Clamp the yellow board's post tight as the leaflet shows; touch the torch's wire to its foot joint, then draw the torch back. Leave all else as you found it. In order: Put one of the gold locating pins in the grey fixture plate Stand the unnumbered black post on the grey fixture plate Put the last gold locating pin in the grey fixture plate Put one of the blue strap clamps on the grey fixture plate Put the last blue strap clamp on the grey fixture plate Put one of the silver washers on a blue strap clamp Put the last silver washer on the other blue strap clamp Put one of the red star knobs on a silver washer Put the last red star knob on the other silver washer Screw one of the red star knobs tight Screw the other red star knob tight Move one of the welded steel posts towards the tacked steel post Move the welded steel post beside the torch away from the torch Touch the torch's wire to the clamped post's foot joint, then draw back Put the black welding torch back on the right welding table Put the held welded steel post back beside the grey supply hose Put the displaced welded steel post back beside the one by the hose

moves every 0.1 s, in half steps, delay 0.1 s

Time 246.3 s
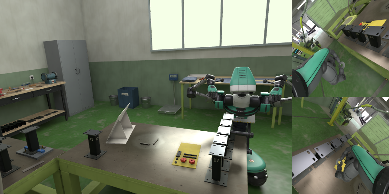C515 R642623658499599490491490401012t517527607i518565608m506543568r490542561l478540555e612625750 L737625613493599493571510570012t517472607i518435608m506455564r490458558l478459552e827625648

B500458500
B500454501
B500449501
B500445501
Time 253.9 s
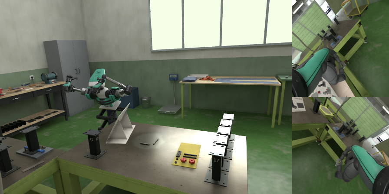C515 R252624836499599489493489401012t517527606i518565608m506543568r490542561l478540555e221625927 L348624793493599493570510571012t517472607i518435608m506455564r490458558l478459552e438625830

B500471500
B500477500
B500483500
B500489500
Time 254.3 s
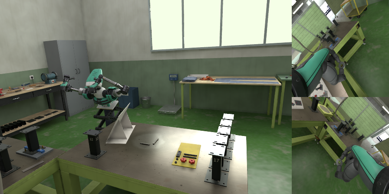C515 R243624840499599489493489401012t517527606i518565608m506543568r490542561l478540555e212625931 L339624797493599493570510571012t517472607i518435608m506455564r490458558l478459552e429625834

B500494500
hold
hold
hold
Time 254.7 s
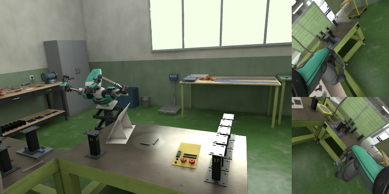C515 R242624840499599490493489401012t517527606i518565608m506543568r490542561l478540555e211625932 L338625798493599493570510571012t517472607i518435608m506455564r490458558l478459552e428625834

hold
B502500500
B505500500
B509500500
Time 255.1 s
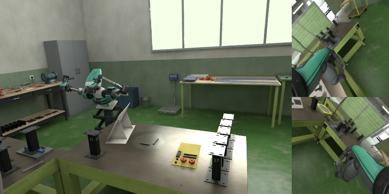C515 R242623840499599489493489401012t517527606i518565608m506543568r490542561l478540555e211625931 L338624798493599493570510571012t517472607i518435608m506455564r490458558l478459552e428625834

B511500500
B513501500
B516501500
B519501499
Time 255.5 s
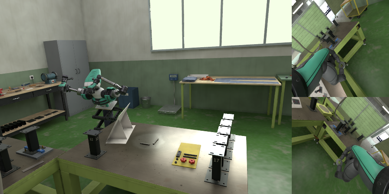C515 R240624836499599490493490401012t517527606i518565608m506543568r490542561l478540555e209625928 L336625793493599493570510571012t517472607i518435608m506455564r490458558l478459552e426626831

B521500499
B523500499
B526500500
B528501500
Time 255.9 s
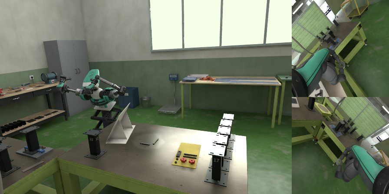C515 R237623828499599489492489401012t517527606i518565608m506543568r490542561l478540555e206625920 L332624785493599493570510571012t517472607i518435608m506455564r490458558l478459552e423626823

B530501500
B532501499
B534500499
B535500499
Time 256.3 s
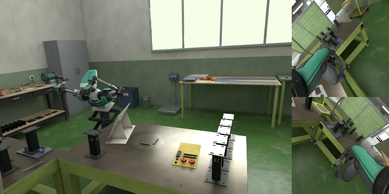C515 R232623817499599489492489401012t517527606i518565608m506543568r490542561l478540555e201625910 L327624774493599493570510571012t517472607i518435608m506455564r490458558l478459552e418625812

B537501500
B538501500
B540501500
B541501499
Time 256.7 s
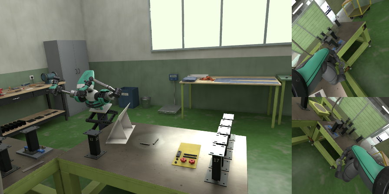C515 R225623801499599490492490401012t517527606i518565608m506543568r490542561l478540555e194625893 L321625758493599493570510571012t517472607i518435608m506455564r490458558l478459552e410626795

B542501499
B542501499
B543501500
B544501499
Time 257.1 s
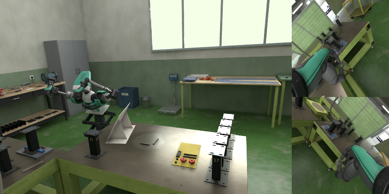C515 R218623786499599490492489401012t517527606i518565608m506543568r490542561l478540555e187625878 L313624743493599493570510571012t517472607i518435608m506455564r490458558l478459552e403625779

B544501499
B544501499
B544501500
B544501500
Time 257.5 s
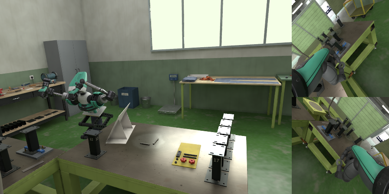C515 R211623770499599490492490401012t517527606i518565608m506543568r490542561l478540555e180625861 L306625727493599493570510570012t517472607i518435608m506455564r490458558l478459552e396625763

B543501499
B542501499
B542500499
B541501499
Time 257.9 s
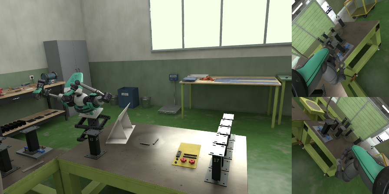C515 R204623754499599490492490401012t517527606i518565608m506543568r490542561l478540555e173625846 L299625711493599493570510570012t517472607i518435608m506455564r490458558l478459552e389625747

B540501499
B539501499
B538500500
B536501500
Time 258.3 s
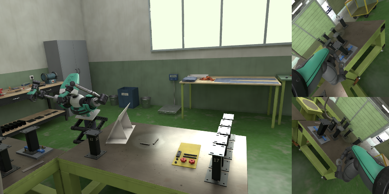C515 R198623742499599490491490401012t517527606i518565608m506543568r490542561l478540555e168625835 L293625698493599493571510570012t517472607i518435608m506455564r490458558l478459552e384625735

B533501500
B532501499
B530500499
B528500499
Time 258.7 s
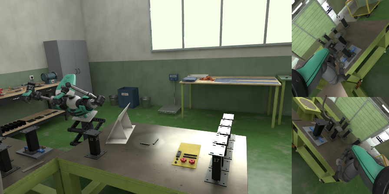C515 R192623730499599490491489401012t517527606i518565608m506543568r490542561l478540555e163625823 L287624686493599493571510570012t517472607i518435608m506455564r490458558l478459552e378626723

B526500500
B524501500
B521501500
B518501500
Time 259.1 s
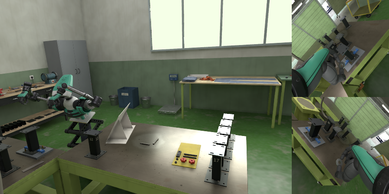C515 R188624720499599490491490401012t517527606i518565608m506543568r490542561l478540555e158625813 L283625677493599493571510570012t517472607i518435608m506455564r490458558l478459552e374625713

B516500500
B514500499
B511500499
B509500500
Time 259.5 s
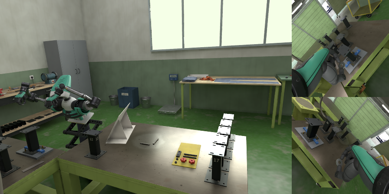C515 R185624714499599490491490401012t517527606i518565608m506543568r490542561l478540555e155625806 L280625670493599493571510570012t517472607i518435608m506455564r490458558l478459552e370625706

B506500500
hold
hold
hold
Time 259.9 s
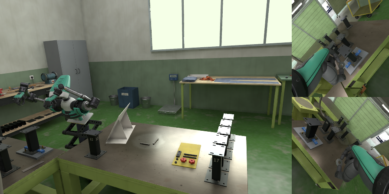C515 R184624713499599490491490401012t517527606i518565608m506543568r490542561l478540555e154625805 L279625669493599493571510570012t517472607i518435608m506455564r490458558l478459552e370625704

R515522476500494500500 L499526479500502500500
R529548446502490501500 L498556452501506498500
R546574419504484501500 L496586429503508497500
R551582410503482500500 L497594422503508497500
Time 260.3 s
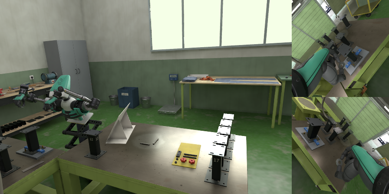C515 R188630707499600490496490401012t517527606i518565608m506543568r490542561l478540555e154626802 L279632663493600494573509568012t517472607i518436608m506455564r490458558l478459552e370628704

R555590408503480500500e508506431 L498602423501508498500
R554592410502480501500i500497499e512506429 L500604422501510498500
R554592410500480500500t501502498m500501499r500500499l500500499 L501606423501510498500
R554594410501480498500t501503498i501495499m500501498 L501606420501510498500e490524487
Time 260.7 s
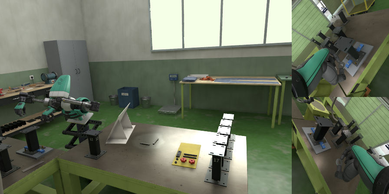C515 R200650686500600493511493401012t517528606i517565608m506544568r490541560l478540555e157627784 L279655646495600496578506563012t517472607i518436608m506455564r490458558l478459552e370636701

R554592410503480500500t501504498r500501498l500500498 L498606418501510498500e481520482
R554588410502482501500t500503499m500500498r500501498 L493604417501508498500e471518476
R552588408500482500500l501501499 L479606425501508498500
R554586407500482500500r500500499l501501499 L463602438498506499500
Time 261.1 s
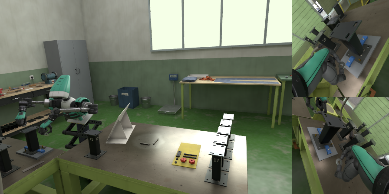C515 R210666670500600496523496403012t518528606i518565609m506544566r490542558l478540553e161631771 L278673631496600499581504559012t517472607i518436608m506455564r490458558l478459552e366639698

R552590408500484500500 L443594459
R551588410500486500500 L437582476
R545586418e563538430 L452566492
R537580430e558534442 L476552498
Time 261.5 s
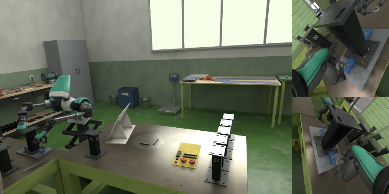C515 R220684652501600498533498406011t518528607i518565609m506544565r490542558l479541552e172639754 L268692624497600499582503557012t517472607i518436608m506455564r490458558l478459552e356644691

R523568454e539530465 L492528501e494504498
R512554476
R499530492 L499496502
Rm500500499
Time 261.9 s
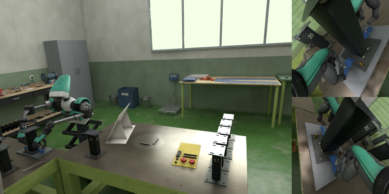C515 R225697644501600497533497406011t518528607i518565609m506544565r490542558l479541552e181645745 L266697623497600498582504557012t517472607i518436608m506455564r490458558l478459552e353645690

Rt500501499i500496498m500500501l500500501
Rr500500501l500499501
Rm500500502r500499502l500499502
R501500498m500500502 L499500502
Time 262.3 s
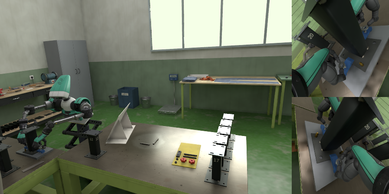C515 R224698644501600497533497406012t518528607i517565609m506544566r490542559l478540553e181646745 L266697624497600498582504557012t517472607i518436608m506455564r490458558l478459552e353645690

R501506496 L499504502
R501508496 L500506500
R501506498 L500508500
R500504500 L500506500
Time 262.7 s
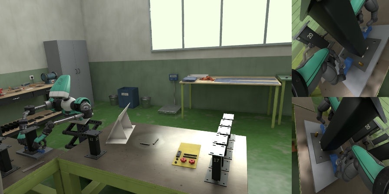C515 R225699643501600497533497406012t518528607i517565609m506544568r490541560l478540554e182647745 L266699624497600498582504557012t517472607i518436608m506455564r490458558l478459552e353646690

L499504502
R500504500 L502502501
L500504503
R500498500 L500498500
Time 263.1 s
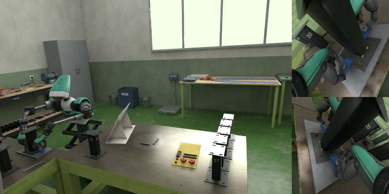C515 R225700643501600497533497406012t518528607i517565609m506544568r490541560l478540554e182647745 L266699624497600498582504557012t517472607i518436608m506455564r490458558l478459552e353646690

hold
L500496500
hold
hold
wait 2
